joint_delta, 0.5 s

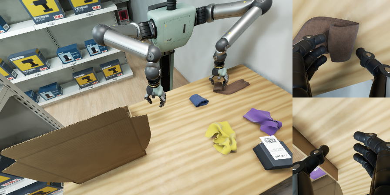R joints 126 52 -128 108 -76 18 81, 502 -331 185, 0 0 -100, 50 87 0, 45, tips 0 -32 145, 23 31 147, 0 31 147, -23 30 147. L joints 110 32 -128 125 -67 -11 -136, 446 208 62, 16 15 -98, -68 -70 -22, 54, tips 0 37 145, 23 -35 147, 0 -35 147, -23 -35 147. Torso joints 735. Base. Camera 983 -494 805, -65 15 -74, 35 93 -12

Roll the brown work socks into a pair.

R500500500500500500500499t500501500i500499500m500500500r500499500 L464426482508472418569501t500500500i500500500m500500500r500501500 B500500500
